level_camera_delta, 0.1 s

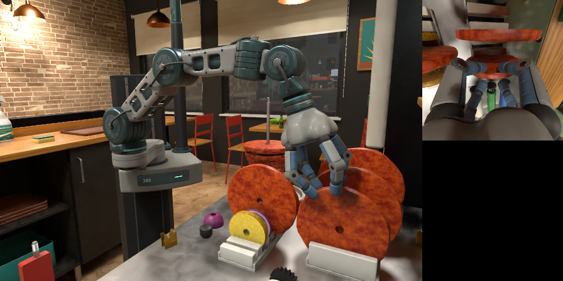R 227 202 544, 29 94 -18, 18 -24 -95, 41, tips 0 -30 157, 30 0 157, 0 30 158, -30 0 158. Base. Camera 382, 0 19 98, 100 3 0

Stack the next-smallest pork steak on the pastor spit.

R505515496500500500501t500500500m500501500r500500500 B500500500
